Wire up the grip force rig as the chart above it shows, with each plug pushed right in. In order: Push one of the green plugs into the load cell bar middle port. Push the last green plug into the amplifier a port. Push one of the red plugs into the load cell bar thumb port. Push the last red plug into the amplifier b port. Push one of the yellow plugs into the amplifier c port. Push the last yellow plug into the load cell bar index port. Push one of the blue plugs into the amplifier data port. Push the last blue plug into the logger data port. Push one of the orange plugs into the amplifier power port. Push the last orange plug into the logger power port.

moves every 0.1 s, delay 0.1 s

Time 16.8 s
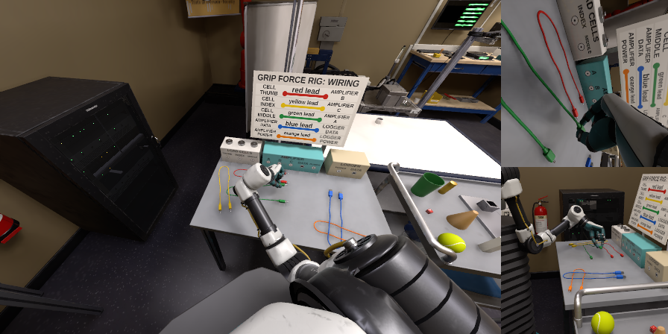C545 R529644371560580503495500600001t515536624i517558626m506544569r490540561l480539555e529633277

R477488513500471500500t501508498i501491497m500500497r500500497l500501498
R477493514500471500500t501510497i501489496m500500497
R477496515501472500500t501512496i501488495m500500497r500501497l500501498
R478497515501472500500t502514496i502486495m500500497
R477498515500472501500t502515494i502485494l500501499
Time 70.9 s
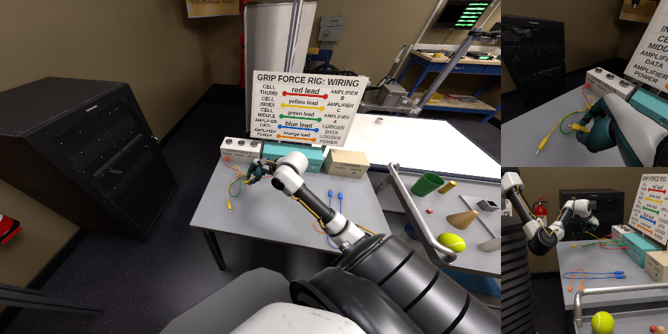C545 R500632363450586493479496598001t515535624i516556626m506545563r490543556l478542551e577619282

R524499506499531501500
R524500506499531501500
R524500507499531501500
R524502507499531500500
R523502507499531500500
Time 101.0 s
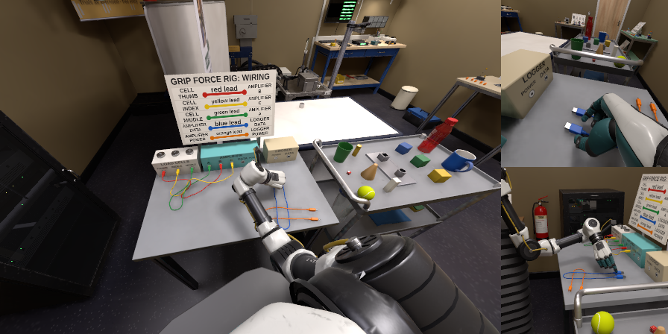C545 R527657383500588547600500501015t515526625i515569626m506543574r490540566l479539559e527631285

R499507501
R499503500
hold
hold
R500499499t500505500i500494500
R500499499501500500500
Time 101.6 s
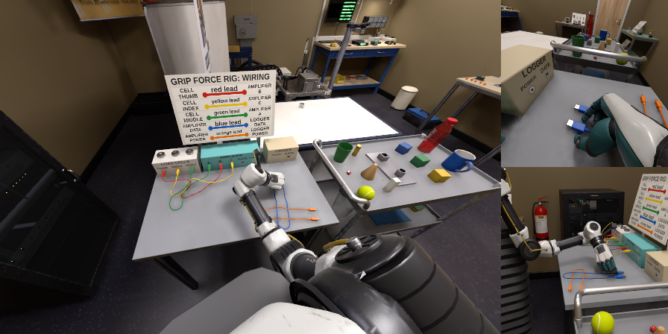C545 R527659383500588547600500501015t515526625i515568626m506543574r490540566l479539559e527631285

R500499499502500500500t500506500i500494500
Rt499505500i500493500
R499498499502500500500t499505500i500494500
Rt500505500i501493500
Rt500504498i501495498
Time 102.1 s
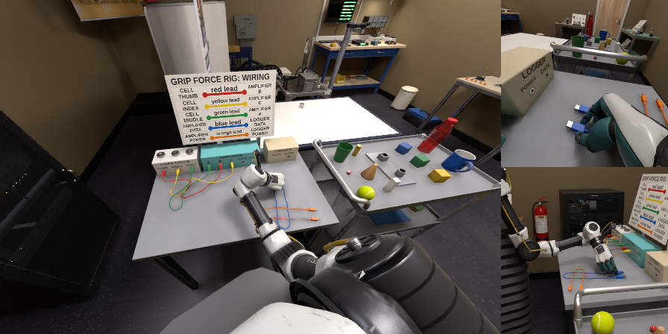C545 R527659383500587550600500501005t515532625i515560627m506543574r490540566l479539559e527631284

R500497499t501510497i502489496m500500498r500500498l500501498
R500490499t502516494i503484493m500500497r500500497l501500497
R499480499t501511497i501491497
R495469500501499500500t501509498i501493498m500500497r500500497l501501497
R488463501501498500500t501508498m500500497r500500497l501501498
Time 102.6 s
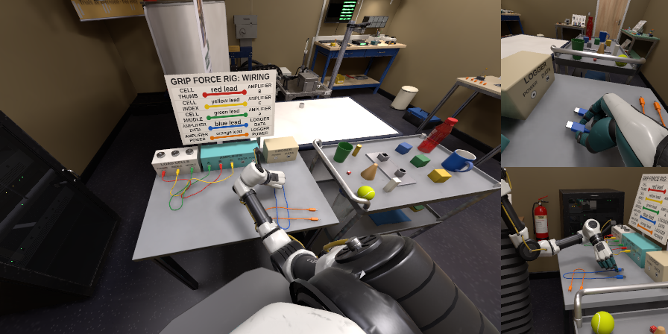C545 R527652383499587550600500501004t515533624i516559626m506544571r490540563l479539556e526631285

R473464505500496500500m500500497l500500498
R458471509499494500500m500500497r500500497l500500498
R448483511500493500500
R446494512500493500500m500500497r500501497l500501498
R451503512500494500500t501509497i501491497m500500497l500501498
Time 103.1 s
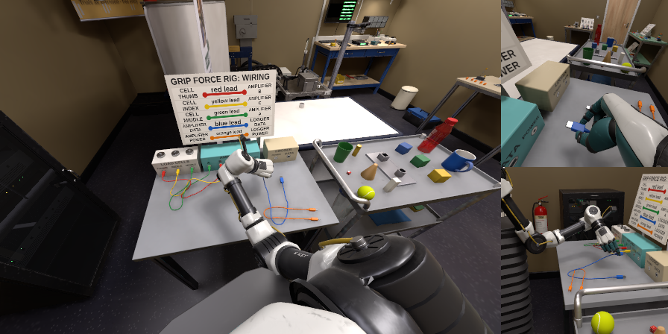C545 R507642388495587549599500511004t515533625i516559626m506544567r490540559l479540553e511625290

R458508513500495500500t501508497i501492497
R470515513501496500500t501509497i501491497m500501498r500501499l500501499
R478518514501497501500t502508498i501492498m500501498
R487515514t502510498i501490497r500501499
R491509515t502511497i502488496r499501499
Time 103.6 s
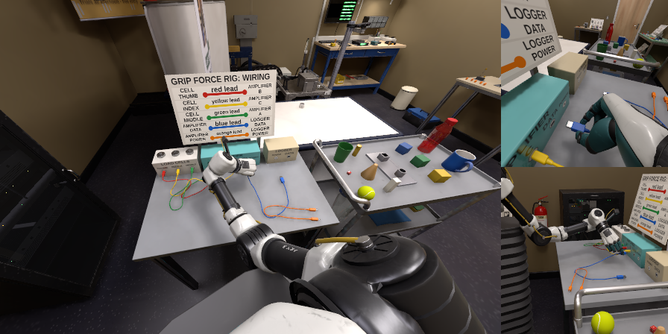C545 R493649395492587549599500516004t516533624i516559626m506545563r490542557l478541552e503620295

R495504513500499500500t501513496i502487495l500500499
R497501510t501508498i501492498r499501499
hold
hold
Ri501492497l501500501
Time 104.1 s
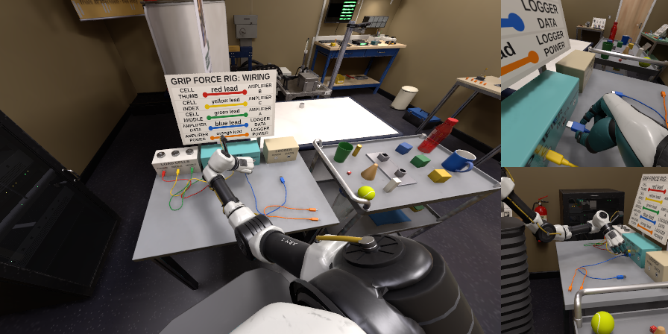C545 R491650400491587549599500517004t516533624i516559626m506545563r489543556l478541551e502617298

hold
hold
hold
R499499500500501497500t501509497i501491497
R499499502499502495500t501510497i502490497
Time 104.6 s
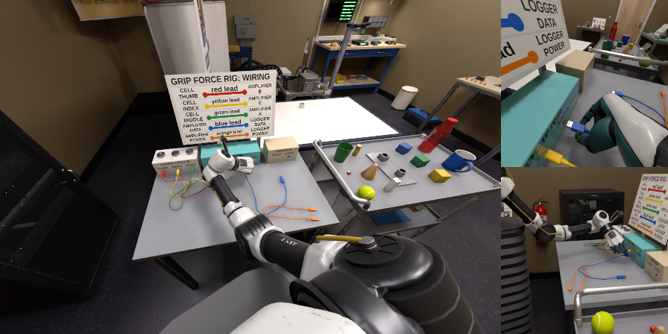C545 R492651400492587549599499517004t516533624i516559626m506545563r489543556l478542551e502617299

R499498502499501496500t501511497
R499497502i502489497
R500498501500500499500l500500499
R499498502
R499498502
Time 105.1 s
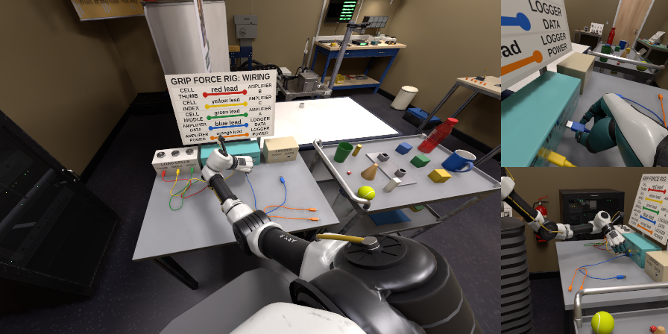C545 R491651401497588548599495516004t516533624i516559626m506545563r489543556l478542551e500614301

R499498502
R499498502
R499498503500501500500
R498498504
R498498505500501500500t503512496i502487495
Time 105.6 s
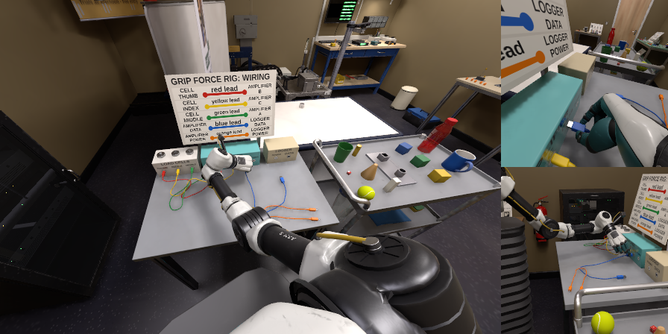C545 R491651403497588548599495515004t515533624i516559626m506545563r489543556l478542551e500612304

Rt503514495i502484494
Rt504516495i503482493
R499498501t504519493i504480492
Rt504521493i504478491
Rt505522492i504477490
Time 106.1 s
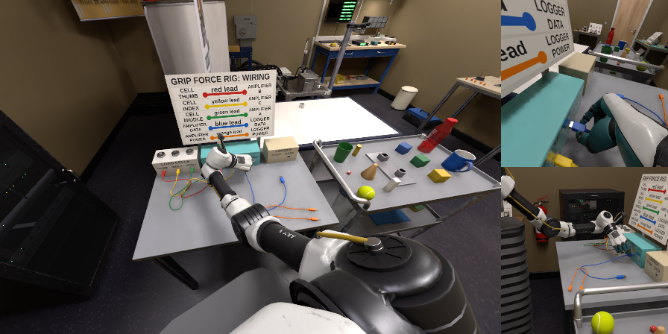C545 R491651404498588547599495514003t515534624i518559626m506545563r489543556l478542551e499611305

Rt504524491i503474488
R498497501501501500500t505531486i505467483
R498497502t506532485i507467482
R497497503501501500500t506533485i507466482
R496497504501501500500
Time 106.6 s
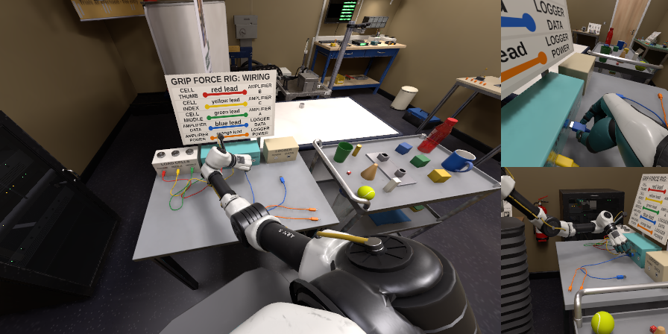C545 R491650404498588548599495513002t514535624i516559626m506545563r489543556l478542551e499611305

R496497505500502500500
R495497506
R495497507501501500500
R495498507501501500500
R495498508t509531485
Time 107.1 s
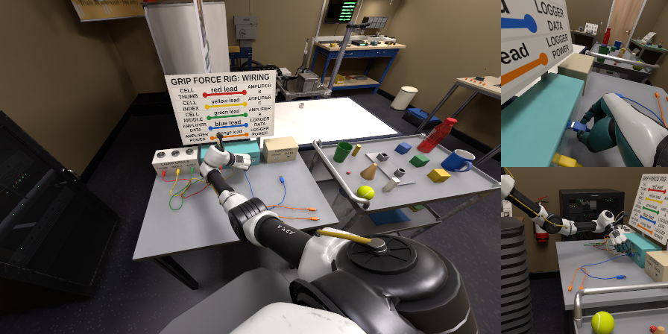C545 R490650406501588547599494509001t513536624i515560626m506545563r489543556l478542551e497607308

R495498510
R495498510t506531485i507464481
R496498509
hold
hold
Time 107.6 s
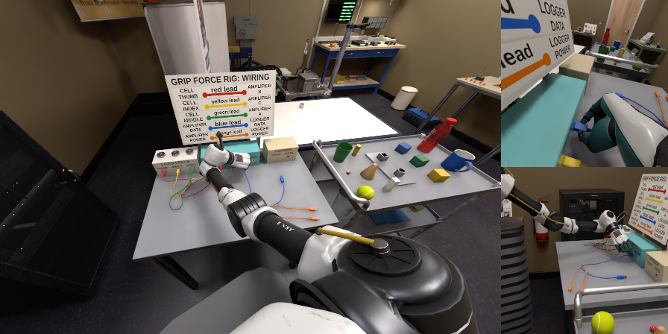C545 R489650407501588547599494509001t511537623i515561626m506545563r489543556l478542551e496605311

hold
R497498504
R498498501501500500500
R499498498
R500498496t505524490i505472487
Rt501509497i501490497
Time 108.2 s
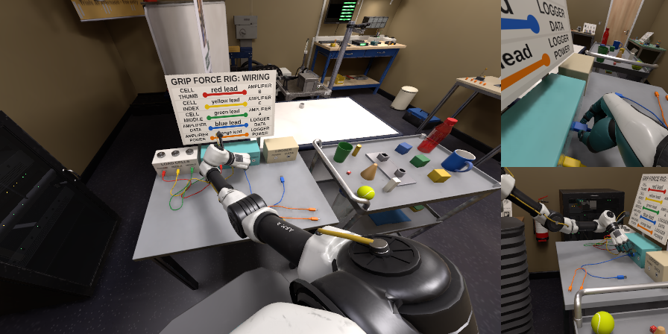C545 R490650406501588547599494508001t512536623i516560626m506545563r489543556l478542551e497607308

R499498497500500500500t499499500i499501500
Rt499497500i499503500
Rt499495500i499504500
Rt501491500i499507499m500498503r500499502l500499503
Rt503492501i500506499m500497505r500498506
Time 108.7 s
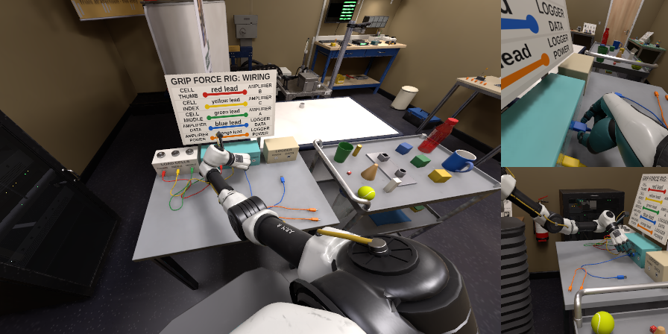C545 R490650405501588547599494508007t511532623i515565626m506545563r489543556l478542551e497607307

Rt503495501i500503499m500499507r500499505l501498506
Ri500499500m500500504l501499503
Rt501500500i500498500m500500503r500500502
R501497498t501499500i500499500m500500502r500500502l500500502
R501491494m500500502
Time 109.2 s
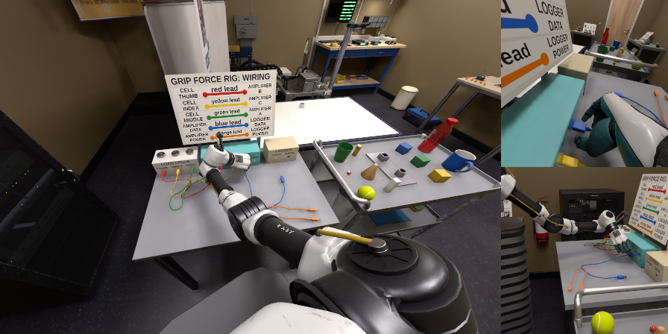C545 R490650405501588547599494508014t514526624i515568626m506542570r490541562l478540556e497607307

R503484489m500500502r500500502
R510478482m500500502r500500502l501500502
R520478476501500500500m500500502
R535482470502500501500m500501502
R546487468503501501500r500499501l500500501
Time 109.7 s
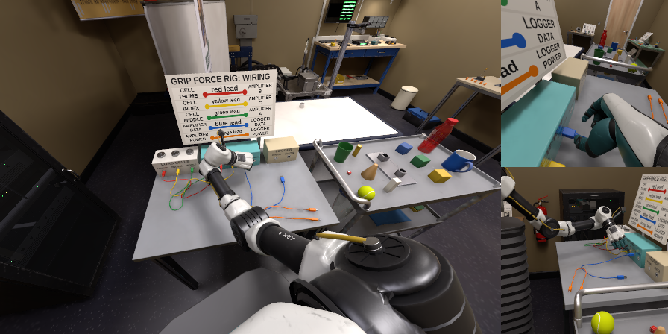C545 R496643398500588548600495508015t515525624i515569626m506542573r490541565l479539559e503617298

R554493467504501502500
R555496469505501502500m500501501
R552500471505501502500
R547501474504501502500
R542503476503501501500
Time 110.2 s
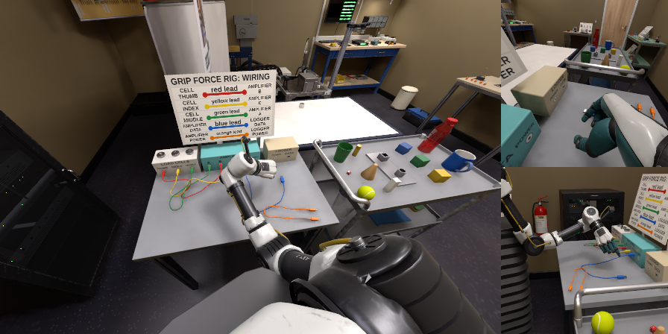C545 R521641383498584554600498507016t515525624i515569626m507544574r490540566l478539560e523631284

R537504479503501501500
R530506483
R525508486
R519508489501500500500
R514508492
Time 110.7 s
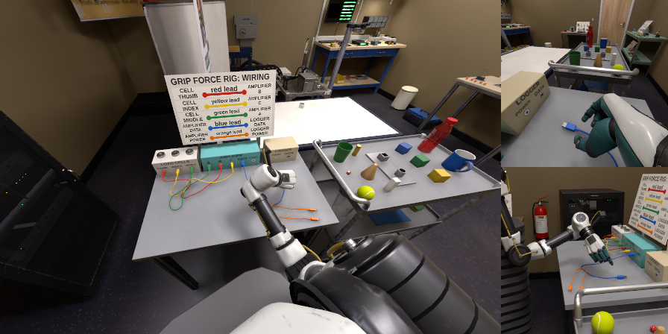C545 R537644375497582557600500506016t515525624i515569626m507544574r490540566l478539560e541634275

R508504495
hold
hold
hold
R499504507
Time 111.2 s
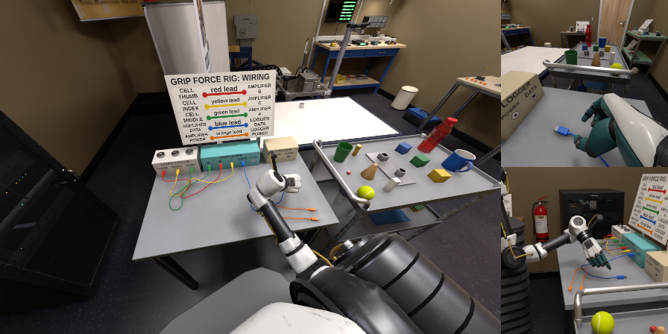C545 R540646373497582558600500506016t515525624i515569626m507544574r490540566l478539560e544634273

R498510515
R498515522500501500500
R498518523
R498520519
R498518512
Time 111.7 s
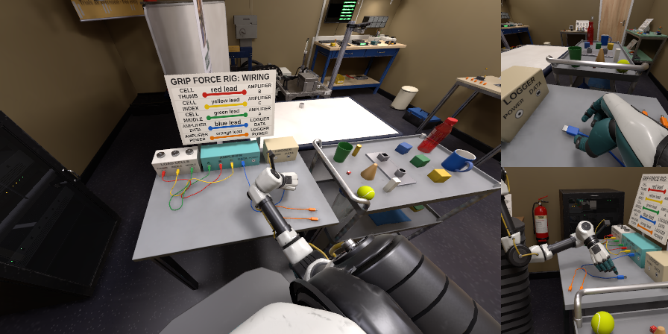C545 R540654382497582557600500505016t515525624i515569626m507544574r490540566l478539560e541632279

R498514506500500501500
R499509502
R500504500
R500501499
hold
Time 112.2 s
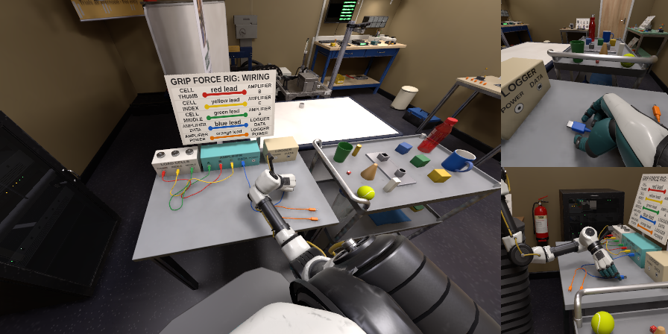C545 R539659384496582557600500505016t515525624i515568626m507544574r490540566l478539560e541632280

hold
Rt500505500i500494500
R499499499501500500500
hold
R499500499502500500500t499504500i500494500
Rt499504500i500494500
R499499499502500500500i501494500
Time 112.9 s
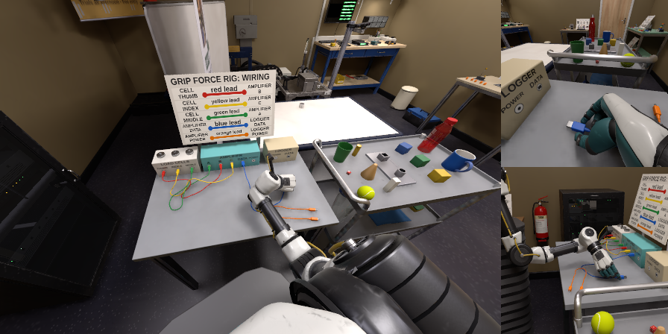C545 R539659384497581559600500505007t516530624i515562626m507544574r490540566l478539560e541633279

Rt500505500i501494500
R499497500t500506498i501492497m500500499
R499490500t501512496i502486495m500500497r500500497l501500497
R500481501t501515494i503484493
R503469503500499500500t501510497i502491497m500500497
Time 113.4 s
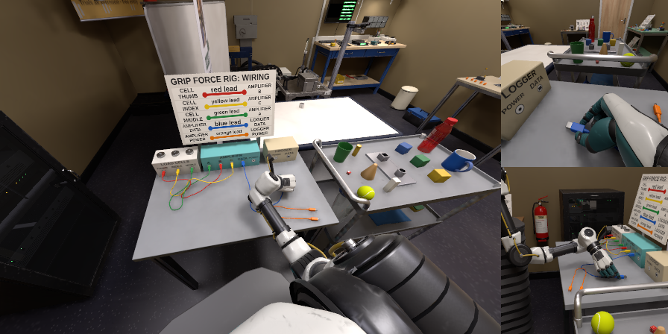C545 R539657384496580560600500505004t515532624i516558626m507544573r490540564l479539558e541632280

R507463507500497500500t500508498i501493498m500500497r500500497l501501498
R516467518500496500500m500500497l501501498
R525477529499495499500t501508498m500500497r500500497l501500498
R529490535499495499500i501492497m500500497r500501497l500500498
R527501535500495499500
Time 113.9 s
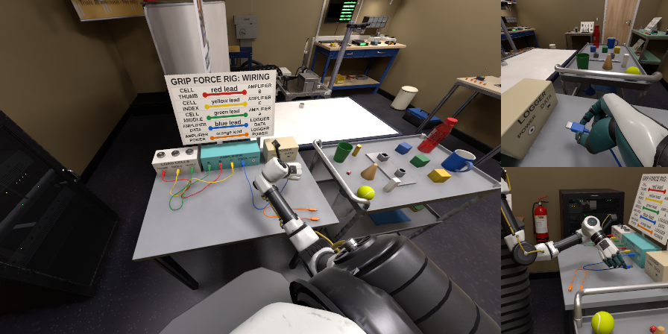C545 R547644393493580559599500511004t515532624i516559626m507544568r490540561l479540555e552627290

R518511529500496500500t501509497i502490496m500500497r500501497l500500498
R510515525500497500500t501511497i502489496m500500497l500501498
R503514521t501513496i502487496r500501498
R500509518t501515495i502486495m500501498
R498504514t502517495i503484494m500501498r500501499l500501499
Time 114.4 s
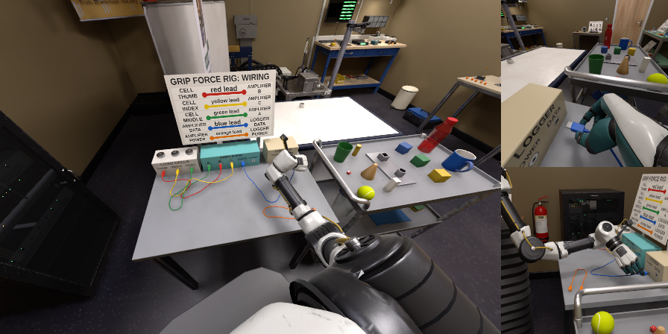C545 R554650407490581558599500517004t515532624i516558626m507544564r490542557l478541552e551623297

R497501510t502515496i503486495r500501499
R498500505t501509498i501491497
Rt501507498i500492497
hold
Ri501492498m500500501
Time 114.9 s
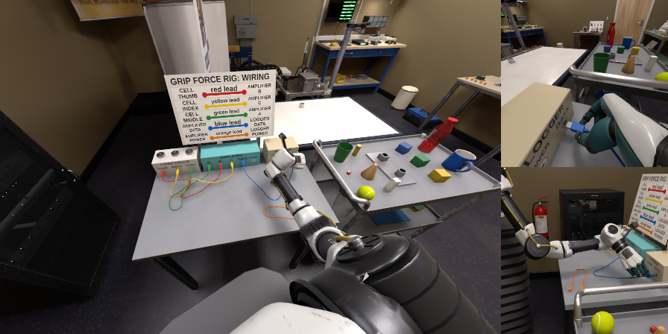C545 R553651411490581558599500516005t516532624i516558626m507545563r490543556l478542551e549622300

Ri501493498
hold
R500498499500499500500t501509498i501491497
R500497501500498500500t501510497i502490496
R501497503499498500500m500500499
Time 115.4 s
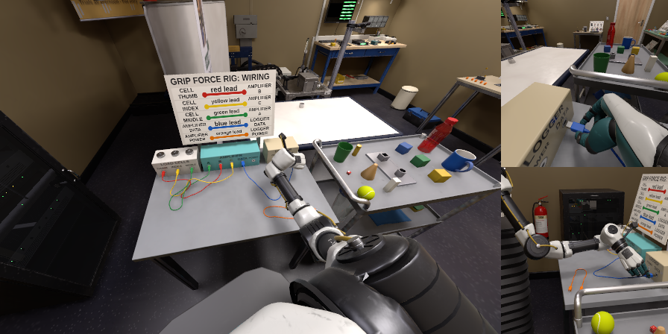C545 R553651411490581558599500517005t516532624i516558626m507545563r490543556l478542551e549622300

R501497504499498500500
R500497503i501490497
R499497503500500500500
R498498503500501500500
R497498503
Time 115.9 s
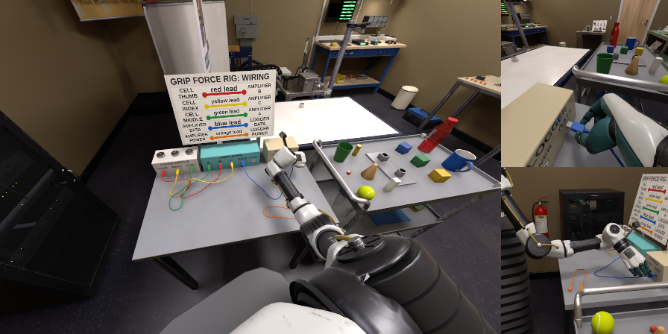C545 R554651413489581557598500519004t515532624i516559626m507545562r490543556l478542551e549621302

R497498504500501500500t502511497i502488496
R498498503501501500500t502513496i502486495
Rt503515495i503484494
Rt503518494i503482493
Rt504520493i504480492
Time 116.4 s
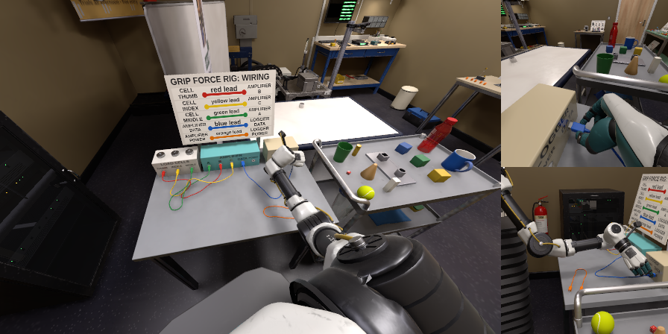C545 R553651414490581557598500517004t515533624i516558625m507545562r490543556l478542551e547621303

Rt503522492i504478491
R498498501t505530487i506469485
R497497502500501500500t504531486i504467482
R496497503t505532485i505466482
R496498504500501500500
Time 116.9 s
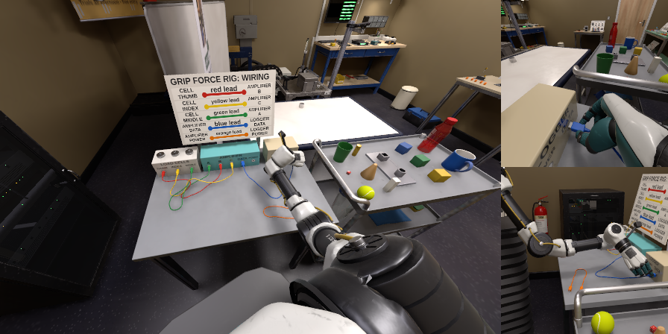C545 R553651414490581557599500516003t515534624i516558626m507545562r490543556l478542551e546620304

R496498505501501500500
R495498505501502500500
R495498506
R495498507501501500500
R495499508
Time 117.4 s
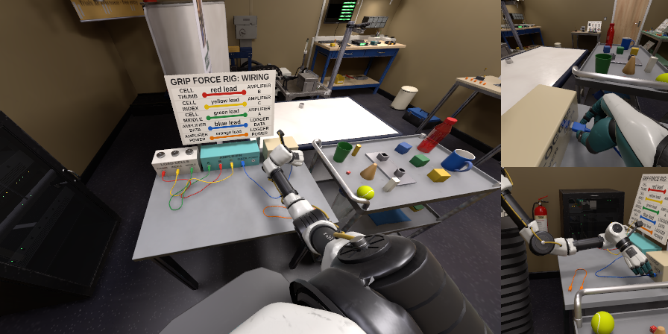C545 R552651415493582557599499514002t514535623i516559626m507545562r490543556l478542551e544620306

R494498509
R494498509501500501500
R495498509
R495498508
R495498507501499500500t506531485i507465481
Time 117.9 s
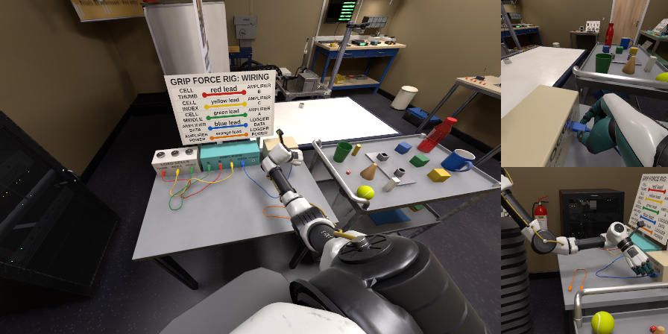C545 R552651417493582557599500512002t513535623i516559626m507545562r490543556l478542551e542619307

R495498507
hold
hold
R497498503
R498498500500500500500
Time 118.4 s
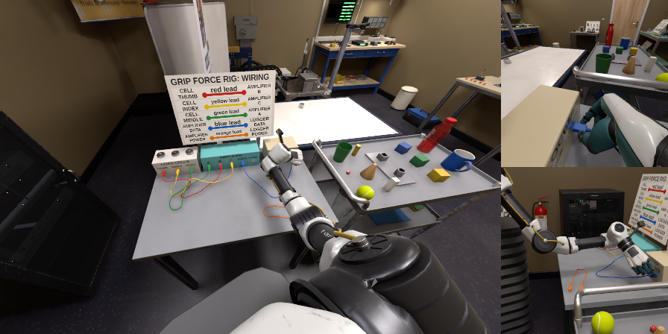C545 R552651417493582557599499512002t512535623i516559626m507545562r490543556l478542551e542619307

R499498498
R499498496t504524490i505473487
R499498496t501508498i501490497
R499498496t499499500i499501500
Rt499497500i499503500
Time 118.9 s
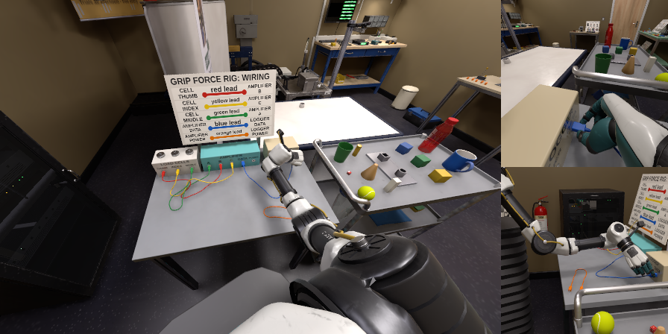C545 R552651415494582557599499512003t513534624i516560626m507545562r490543556l478542551e543620305

Rt499495500i500504500
Rt501491500i500507499m500499505r500499502l501498502
Rt502494501i500507499m500499504r500498506l501497503
Ri500504499m499499508r500500505l501498506
R500497499t501501501i500499500m499500505r500499503
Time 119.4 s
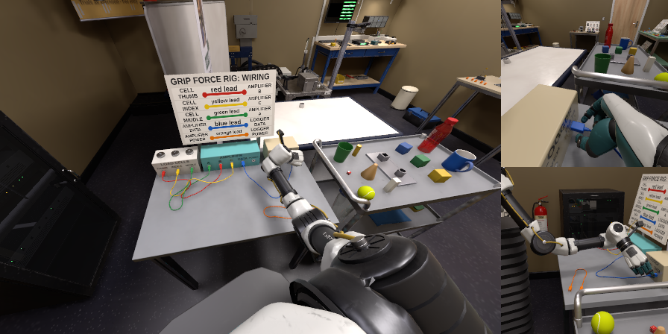C545 R552651415493582557599499512015t514526624i515568625m507544566r490541560l479539553e544620305

R501490494m500500503r500500502l500500503
R502483487500499500500m500500502r500500502l500500502
R503478476498497500500m500500502r500500502l500500502
R504477468495494499500r500500502
R505480463489487497500m500500502r500500502
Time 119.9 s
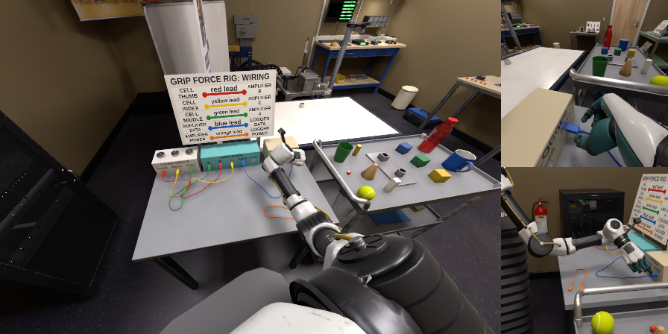C545 R553645409492583556599500515013t515527625i515567626m506544572r490541563l479539558e551622300

R504486464484481495500m500500502r500500502l500500501
R502492467481478494500m500500502
R501495470481478492500r500499501
R501496471481477491500
R501497471482477489500
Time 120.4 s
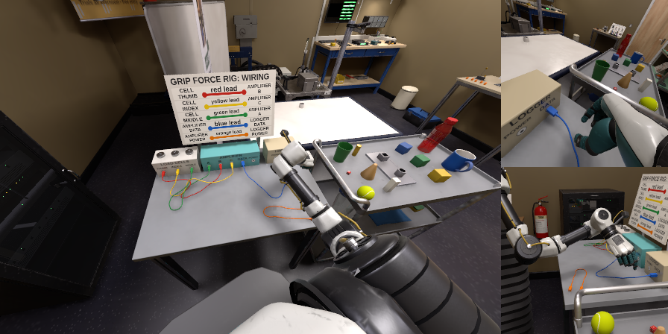C545 R554641391487595528589499546013t515527625i515567626m506543574r490541566l478539560e568619294

R500498471483478488500
R500498470484478487500
R499498470485478486500
R499499470486477485500
R498499470488477484500
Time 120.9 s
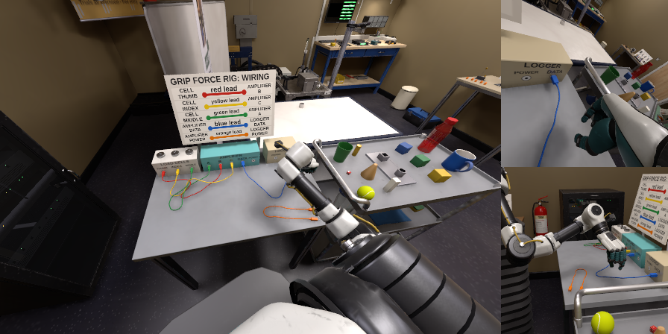C545 R555640376504600498565499576013t515527625i515567626m506543574r490540566l478539560e574617289

R498500470489478483500
R498501469490478482500
R498502469492478481500
R498504467493478481500
R498506466495479481500
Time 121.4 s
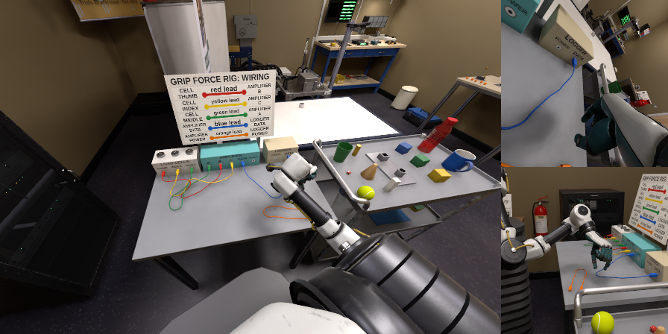C545 R556641361536593489531499595013t515527625i515567626m506543574r490540566l478539560e572624277

R499508467497482484500
R499509469498487488500
R500509475499492493500
R500509482499496496500
R500505490
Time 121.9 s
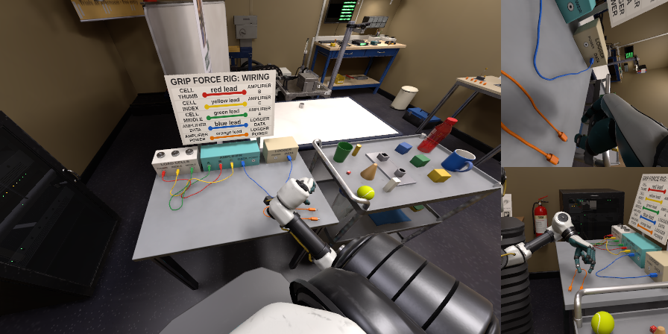C545 R557645347557582496508499600013t515527625i515567626m506543574r490540566l478539560e569628260

hold
R498499500
hold
hold
R503505500
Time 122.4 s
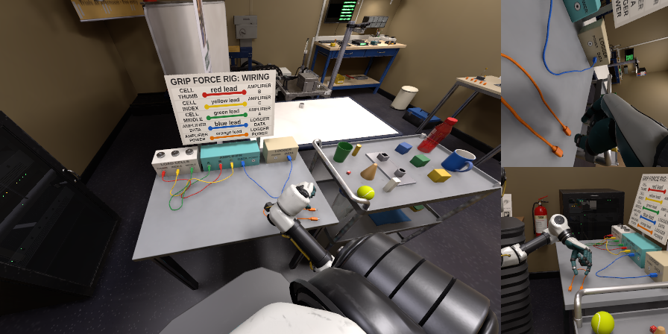C545 R557646345557582496507500600013t515527625i515567626m506543574r490540566l478539560e568628258

R507512500500501500500
R511518500
R510521500500501501500
R508520500
R505517500
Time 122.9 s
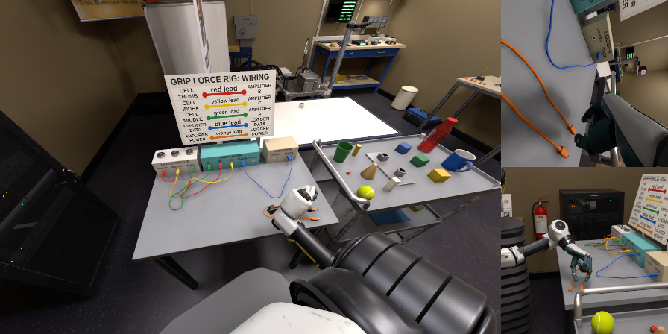C545 R561654345557582495508500600013t515527625i515567626m506543574r490540566l478539560e574625256

R502512500
R500508500
R499504500
R499501500
hold
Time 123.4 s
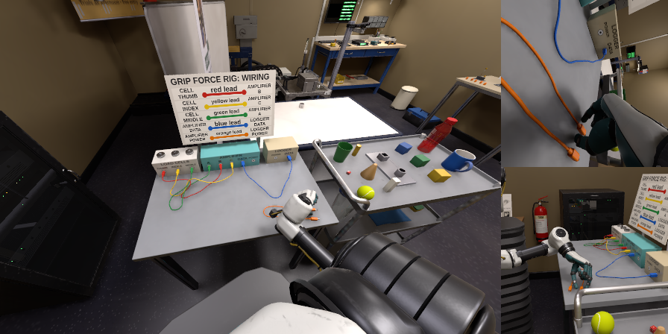C545 R562659345557582495508500600013t514527625i515567625m506543574r490540566l478539560e574625255

hold
R500500500499500499500t501506500i500495500
R501500500499500498500
R500500500499500497500t500506500i500494500
Rt501506500i501494500
R499500500500500498500t501506500i501494500
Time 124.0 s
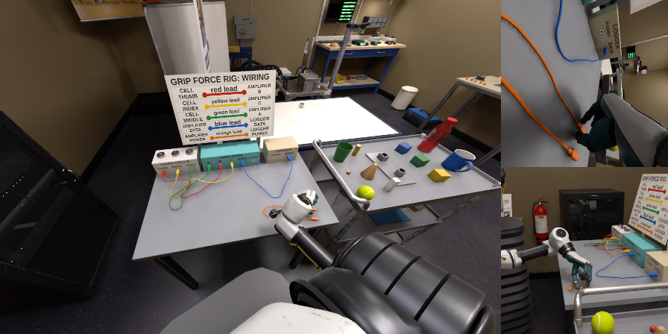C545 R563659345559581495508500600004t515534625i515562626m506543574r490540566l478539560e573626255

Rt500506500i501493500
R499499499t500502499i501495499
R499498499t501508497i502491497m500500499r500500499l501500499
R499491499t502514494i503485494m500500497r500500497l501500497
R498482501500500499500i502487495
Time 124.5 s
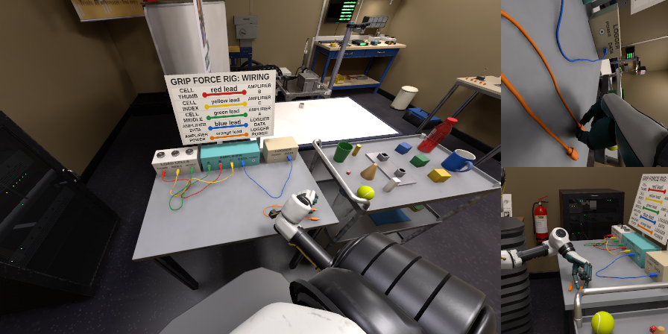C545 R563658345560580495508500600000t515536625i516558626m506544573r490540565l479539559e573626255

R495471504500498499500t501509497i501492497m500500497r500500497
R490464508500494499500m500500497r500500497l501500497
R480466515500486500500t501508498m500500497
R472472521499479500500m500500497r500500497
R468482524499474500500m500500497r500500497l500500498
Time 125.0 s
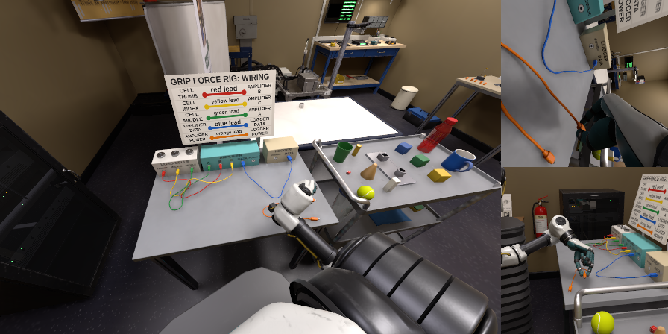C545 R557644351560580505491500600000t515536624i516559626m506544568r491540561l480539555e573626262

R468490523500472500500t502510497i501490497m500500497
R470497522500471500500t502512496i501488496m500500497r500501498l500501498
R471498522500471501500t502514495i502486495m500500497
R471499523500471501500t502515495i502485495r499501499
R471499523500471501500t502517494i503483494m500501498r499501499l500501499
